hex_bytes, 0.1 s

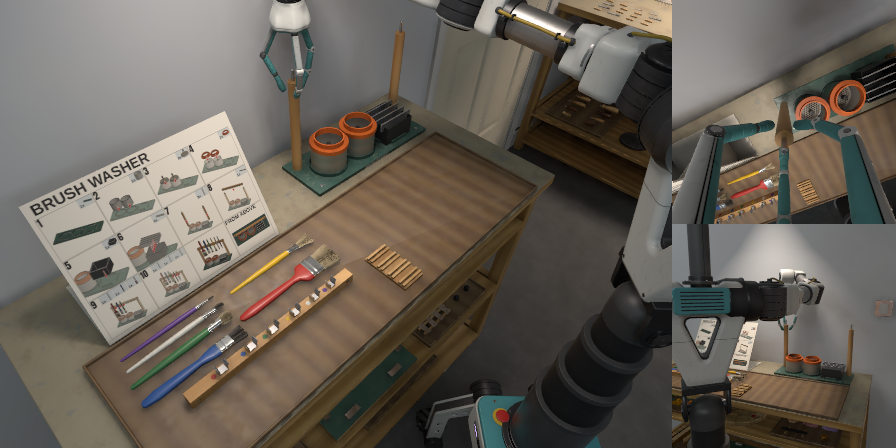R -88 603 1018, 0 100 0, 98 0 -19, 34, tips 0 -23 199, 20 12 200, -20 12 199. Base. Camera 851, 1 72 70, 100 -2 0

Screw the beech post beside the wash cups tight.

8037FF7FC8007FD66DCE7800800800800800800800800800800800800
